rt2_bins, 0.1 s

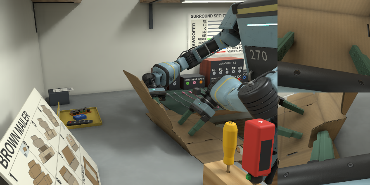R 459 -232 888, 9 92 -38, 99 -10 0, 0. L 388 -94 838, 69 -6 -72, -8 -100 0, 110. Base. Camera 819 807 1230, -25 -94 -24, -96 26 -3

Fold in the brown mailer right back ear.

0 128 133 129 128 128 126 255 128 128 128 128 128 128 0 128 128 128
